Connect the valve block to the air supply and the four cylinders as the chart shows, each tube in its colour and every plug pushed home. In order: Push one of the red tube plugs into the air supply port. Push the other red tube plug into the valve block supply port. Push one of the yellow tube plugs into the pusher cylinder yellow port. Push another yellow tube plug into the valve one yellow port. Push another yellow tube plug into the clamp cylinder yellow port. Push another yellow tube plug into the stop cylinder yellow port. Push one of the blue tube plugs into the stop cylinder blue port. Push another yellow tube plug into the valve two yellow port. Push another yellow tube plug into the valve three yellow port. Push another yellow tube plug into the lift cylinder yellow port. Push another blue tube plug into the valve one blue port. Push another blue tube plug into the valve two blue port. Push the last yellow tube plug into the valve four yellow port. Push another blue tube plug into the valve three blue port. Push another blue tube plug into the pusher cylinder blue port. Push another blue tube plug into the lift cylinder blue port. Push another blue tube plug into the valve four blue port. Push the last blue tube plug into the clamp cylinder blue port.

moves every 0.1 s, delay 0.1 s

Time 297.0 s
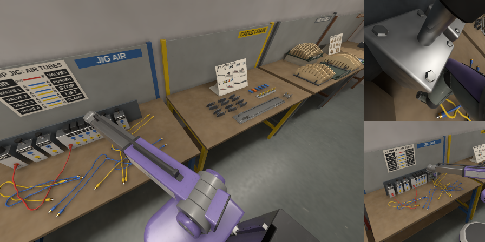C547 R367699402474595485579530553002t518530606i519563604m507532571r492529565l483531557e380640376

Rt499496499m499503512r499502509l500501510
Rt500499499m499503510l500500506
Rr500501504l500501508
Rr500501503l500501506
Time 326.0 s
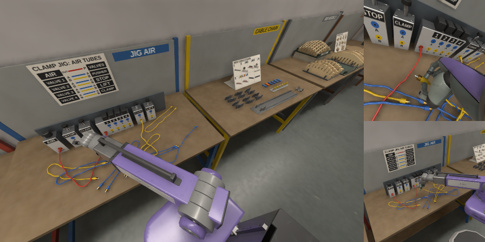C547 R376686359480596482496517598000t517537603i519559604m507533570r492529564l483531556e413632329

hold
hold
hold
hold
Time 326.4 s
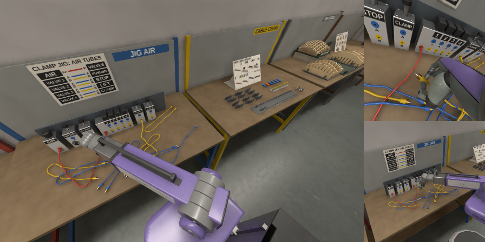C547 R376686359480596482496517598000t519536603i519559604m507533570r492529564l483531556e413632329

hold
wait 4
R503500502498505500500
R505502504496510500500
R507504506493517501500
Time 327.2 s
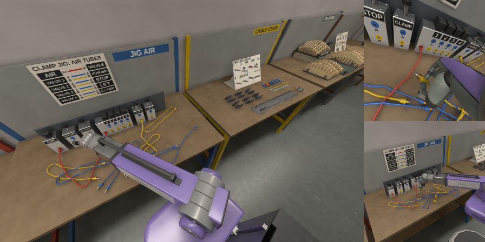C547 R376687360480596482499519598000t519536603i519559604m507533570r492529564l483531556e412632330

R508505508492521501500
R509506509491524502500t501514490
R509507510490525503500
R510507510490526504500
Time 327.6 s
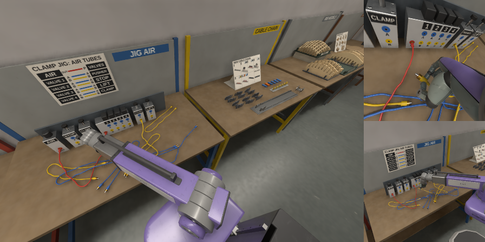C547 R378689362472594478525529592000t519536603i519559604m507533570r492529564l483531556e411633335

R509508510490526504500
R508509512491527505500
R507511516492526506500
R504515521492526506500
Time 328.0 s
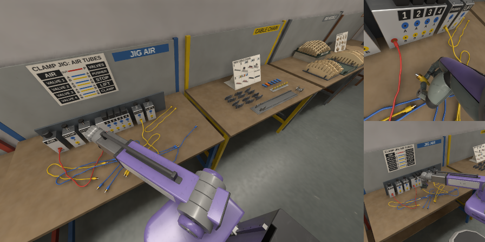C547 R380692366459589479552542575000t519536603i519559604m507533570r492529564l483531556e411635342

R500518527493525506500
R492519536495523506500
R486518542497519504500t500514491i504484489
R484515541498515502500
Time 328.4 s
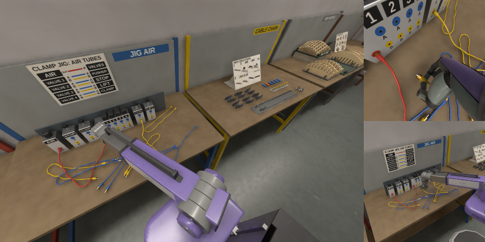C547 R379699378446583487568552552000t519537603i519559604m507533570r492529564l483531556e408641354

R485512534499510501500
R489508524500506500500
R492505515501504500500
R496502508
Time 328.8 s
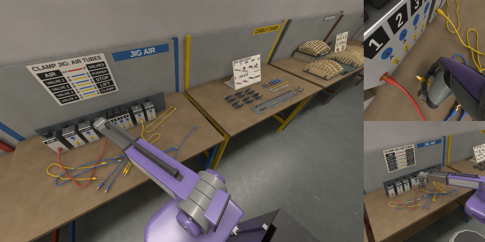C547 R373704390444583492573553542000t518537603i519559604m507533570r492529564l483531556e401645364

hold
hold
hold
R499497508497500499500
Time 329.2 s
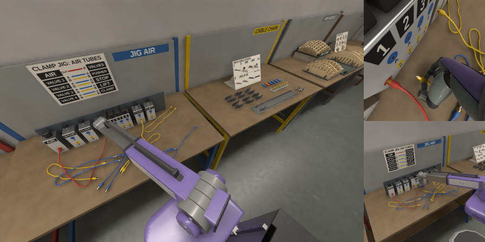C547 R372704391444583494574553541000t518537603i519559604m507533570r492529564l483531556e401645364

R496496516494500497500
R493496522493500496500
R492497521494500497500
R493498517495500498500
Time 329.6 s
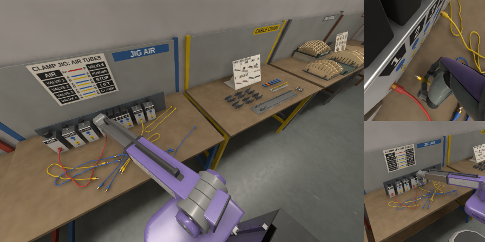C547 R370704396447584488576553538000t517537603i519559604m507533570r492529564l483531556e396643374

R495499513496500498500
R498499508
R499499504
hold
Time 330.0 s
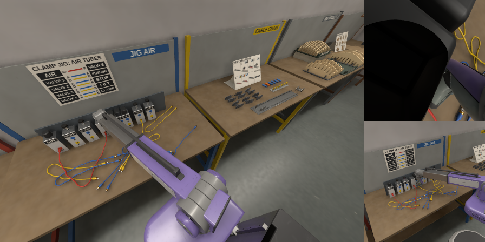C547 R368704401449585484577553536000t517537603i519559604m507533570r492529564l483531556e393643379

hold
hold
R501498501
R500498502
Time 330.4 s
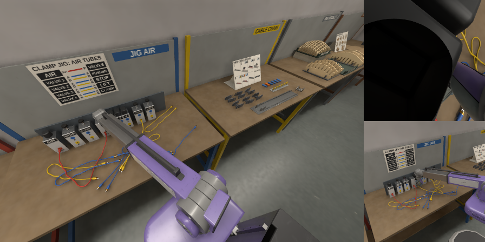C547 R368704401449585484577553536000t517537603i519559604m507533570r492529564l483531556e393643379

R499498503
R499499503
R499499504
R499498504
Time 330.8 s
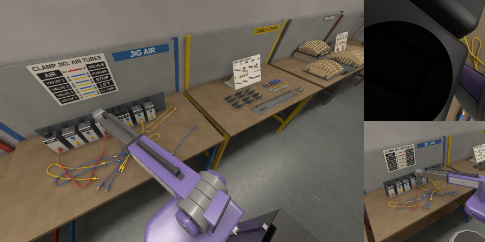C547 R368703402449585484577553536000t517537603i519559605m507533570r492529564l483531556e392643380

hold
Rt502513492i504483488
hold
R499499502
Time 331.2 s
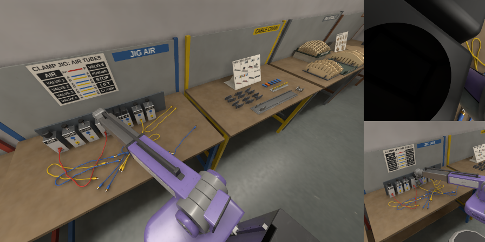C547 R367703403449585484577553536000t517537603i519559605m507533570r492529564l483531556e392643381

hold
hold
R499498502
hold
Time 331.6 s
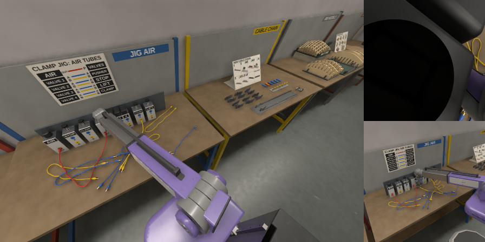C547 R367703403449585484577553535000t516537603i519559605m507533570r492529564l483531556e392643381

hold
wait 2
R498498503
R498498503499499500500
R499498504498498499500
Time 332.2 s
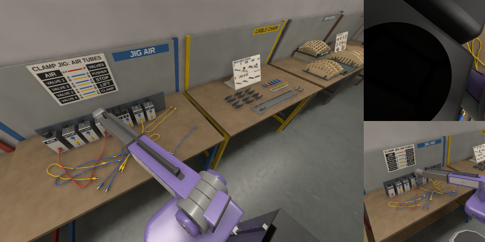C547 R367703403449585484577553535000t516537603i519559605m507533570r492529564l483531556e392643382

R499498503497498499500
R497498503498501499500
R497498503500502500500
R497499503503501501500
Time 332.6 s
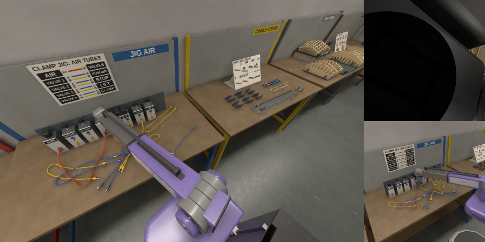C547 R367703403450585482578553534000t516537603i519559605m507533570r492529564l483531556e391643383

R498499503504498503500
R499500503505497503500
R498500504504498502500
R497499503502501501500
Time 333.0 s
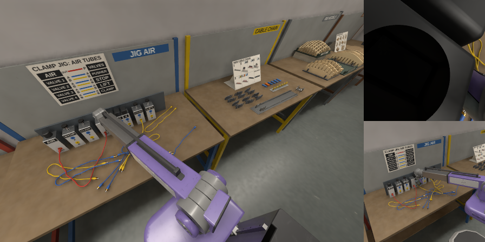C547 R367704404448584486576553537000t516537603i519559605m507533570r492529564l483531556e392644381

R497498503500502500500
R498497503498501499500
R499498503497499499500
R499498503
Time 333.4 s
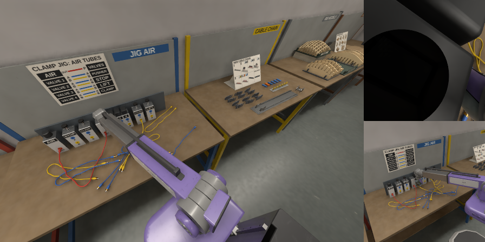C547 R367703404448585486577553536000t516537603i519559605m507533570r492529564l483531556e392643382

R498498503
Rt504513493i504483487
hold
hold
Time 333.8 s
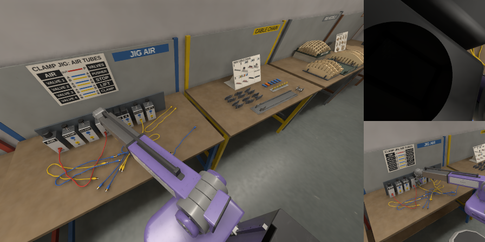C547 R367703404449584485577553535000t516537603i519559605m507533570r492529564l483531556e391643382

hold
hold
hold
hold
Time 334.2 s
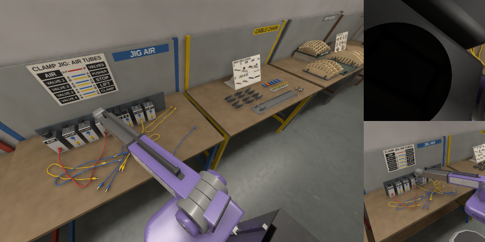C547 R367703404449584485577553535000t516537603i519559605m507533570r492529564l483531556e391643382

R501498499
R503498495
R503499495
hold
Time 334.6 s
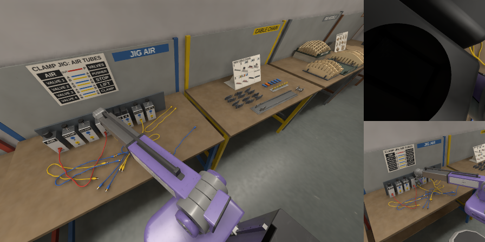C547 R367703403448584485577553536000t518536603i519559604m507533570r492529564l483531556e392643381

hold
hold
hold
hold
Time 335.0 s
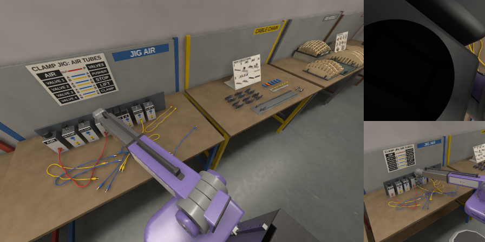C547 R367704403449584484577553536000t519536603i519559604m507533570r492529564l483531556e392643381

hold
R501499500
hold
hold
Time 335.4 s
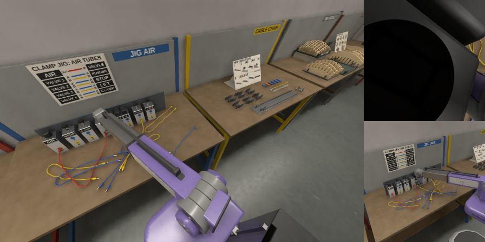C547 R367704403449584484577553536000t518536603i519559604m507533570r492529564l483531556e392643381

hold
R501499500
hold
hold
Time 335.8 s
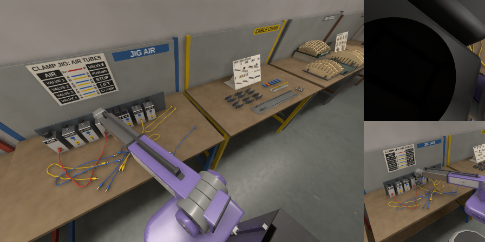C547 R367704403449584484577553536000t518536603i519559604m507533570r492529564l483531556e392643381

hold
hold
R501498499t501507496i502491494r500500499
R502497498t501500500i500499500r499500500
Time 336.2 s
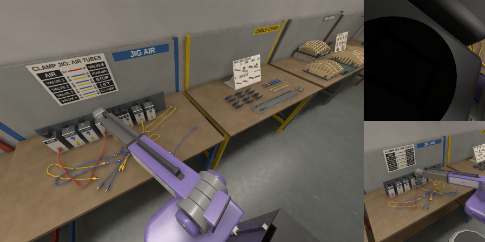C547 R367704403449584484577553536000t518536603i519559604m507533570r492529564l483531556e392643381

Rt500499500i500501500r499500500
R502497498r500500499
Rt500499500i500500499r500500499
Rt500498500i500500499
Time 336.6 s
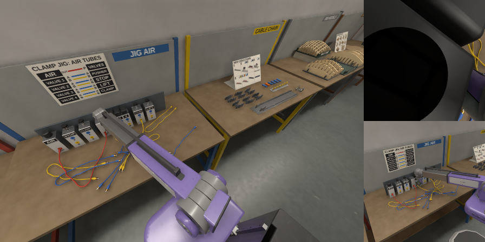C547 R367703403449584484577553536000t519535604i519562605m507533570r492529564l483531556e392643381

Rt499494500i499504500m500500501r500500501l500500501
Rt499492501i498508500m500501508r500501505l500499505
Rt499493500i498509500m500501511r500501506l500500509
Ri499505500m499502511l500499508
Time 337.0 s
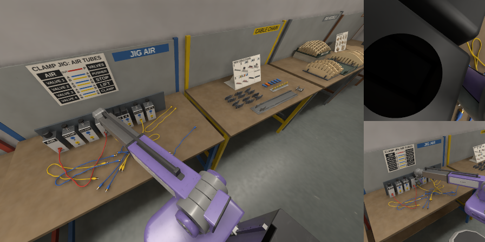C547 R367703402449584484577553536009t518527605i517569605m507533576r492529569l483531560e392643381

Ri500501500m499503508r500500505l500501508
Rm500501503r500500505
Ri500498500m500501503r500501503l500502505
Ri500499500m500501503r500501502
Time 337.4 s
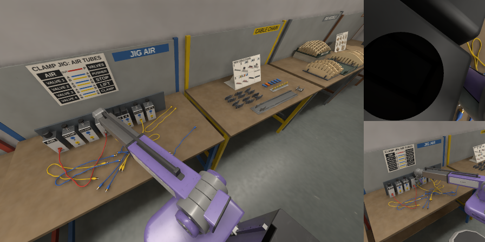C547 R367703403449584484577553536012t518526604i517570605m506535583r492530576l482531568e392643381

R502494499r499501502
R503485497m500501502r499501502l500501502
R507475491
R512468482501499499500
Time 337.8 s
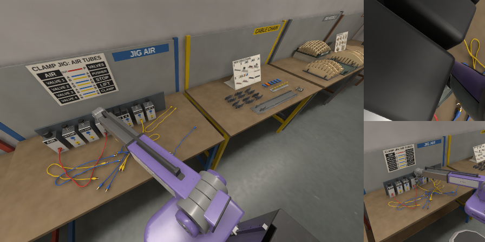C547 R368699401449584484577553536012t518526604i517569605m506536586r491531578l482532570e393639380

R519469471501499497500
R525473461502499495500
R530479455503499493500
R532483451503498492500
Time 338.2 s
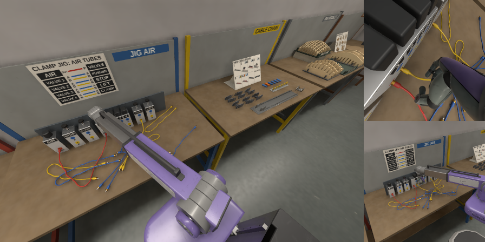C547 R376689389454587486579548538012t518526604i517569605m506536586r491531578l482533570e399630366

R532485451503498492500
R532485451503498492500
R533488451504498492500
R533493450504498492500
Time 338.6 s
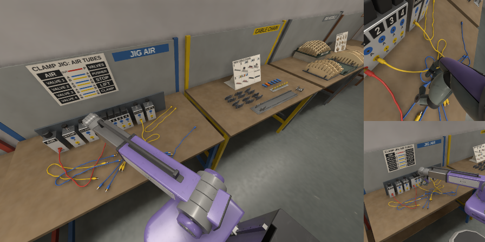C547 R388684370463592490582538542012t518526604i517569605m506536586r491531578l482533570e407626347

R533500450503498492500
R533506450503498492500
R531510453503498492500
R526510459503499493500
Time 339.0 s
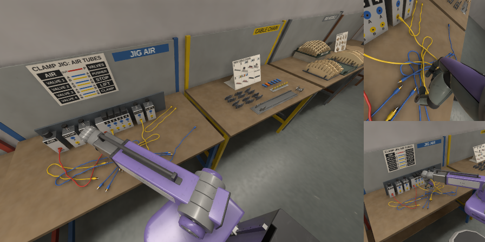C547 R400685352472596494584528546012t518526604i517569605m506536586r491531578l482533570e415629328

R521508467502499494500
R517507475501499495500
R512505483501499497500
hold
